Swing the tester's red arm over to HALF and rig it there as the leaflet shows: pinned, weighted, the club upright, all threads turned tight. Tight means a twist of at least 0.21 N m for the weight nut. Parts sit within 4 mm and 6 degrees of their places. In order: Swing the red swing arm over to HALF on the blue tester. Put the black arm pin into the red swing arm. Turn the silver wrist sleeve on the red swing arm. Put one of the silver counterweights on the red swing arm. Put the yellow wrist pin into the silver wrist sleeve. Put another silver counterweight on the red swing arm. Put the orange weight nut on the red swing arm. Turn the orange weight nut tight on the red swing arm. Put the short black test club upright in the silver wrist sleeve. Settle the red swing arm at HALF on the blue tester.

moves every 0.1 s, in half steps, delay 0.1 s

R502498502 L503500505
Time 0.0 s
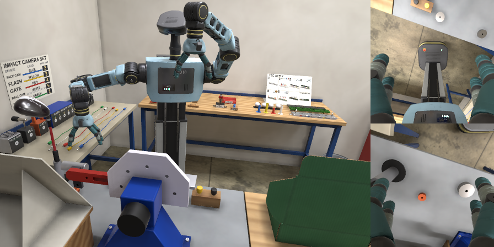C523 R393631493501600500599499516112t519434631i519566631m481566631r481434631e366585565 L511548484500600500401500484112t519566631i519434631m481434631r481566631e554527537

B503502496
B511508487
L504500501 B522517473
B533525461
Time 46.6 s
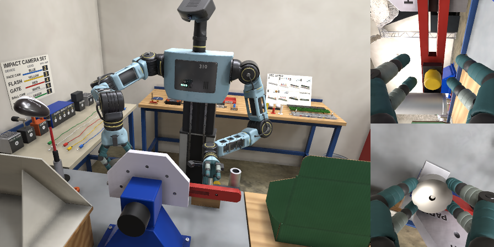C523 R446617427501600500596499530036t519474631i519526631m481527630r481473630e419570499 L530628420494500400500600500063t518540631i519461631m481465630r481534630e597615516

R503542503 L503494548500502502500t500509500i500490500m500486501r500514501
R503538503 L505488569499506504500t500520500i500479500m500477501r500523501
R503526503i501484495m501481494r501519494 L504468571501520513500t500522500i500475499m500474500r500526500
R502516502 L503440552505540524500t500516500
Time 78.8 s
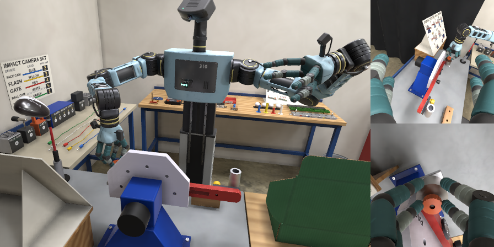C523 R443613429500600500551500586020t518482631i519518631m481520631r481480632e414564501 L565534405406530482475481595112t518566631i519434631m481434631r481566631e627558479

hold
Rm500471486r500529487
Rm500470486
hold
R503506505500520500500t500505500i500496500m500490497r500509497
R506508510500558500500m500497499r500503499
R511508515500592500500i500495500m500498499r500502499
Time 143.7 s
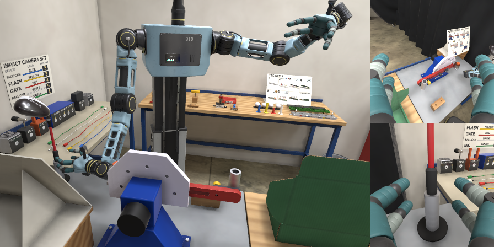C523 R375645478408500539539501592059t519462631i519538631m481538631r481462631e435587507 L600507455427530438432481571112t518566631i519434631m481434631r481566631e617531550

R487498505
R473498510
R453500518
R437502523
R439500523
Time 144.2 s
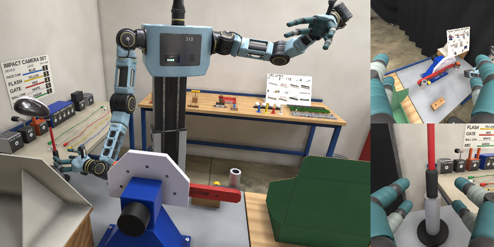C523 R370645479408500539539501592059t519462631i519538631m481538631r481462631e432588508 L600507455427530438432481571112t518566631i519434631m481434631r481566631e617531550

R451500518
R469500511
hold
R495500503
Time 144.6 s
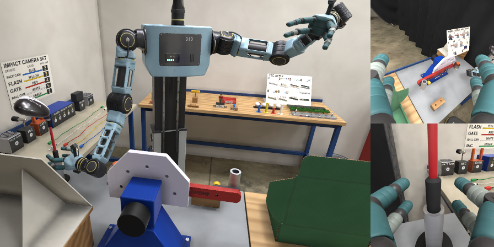C523 R363645482408500539539501592059t519462631i519538631m481538631r481462631e430588509 L600507455427530438432481571112t518566631i519434631m481434631r481566631e617531550

hold
hold
hold
hold
R501500504
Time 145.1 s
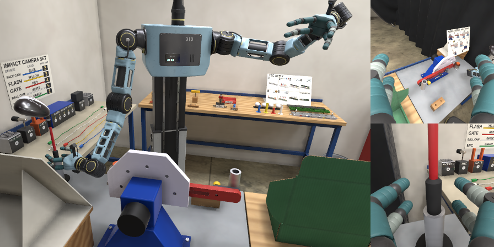C523 R362645482408500539539501592059t519462631i519538631m481538631r481462631e430588510 L600507455427530438432481571112t518566631i519434631m481434631r481566631e617531550

R501500506t500506500i500494500m500494500r500506500
R501500506t500512500i500488500m500488500r500512500
Rt500512500m500488500r500512500
Rt500512500i500488500m500488500r500512500
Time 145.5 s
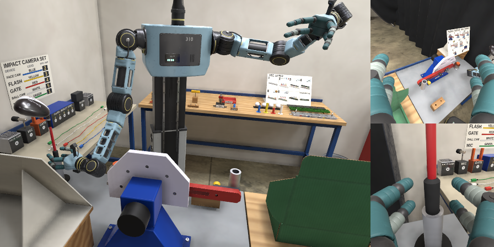C523 R363645482408500539539501592042t519472631i519530632m481529631r481471631e430588511 L600507455427530438432481571112t518566631i519434631m481434631r481566631e617531550

R500500502t500512500i500487500m500488500r500512500
Rt500512500i500487500m500488500r500512500
Rt500504499i500492498m500493498r500507498
Rt500513495i500480491m500480492r500520492
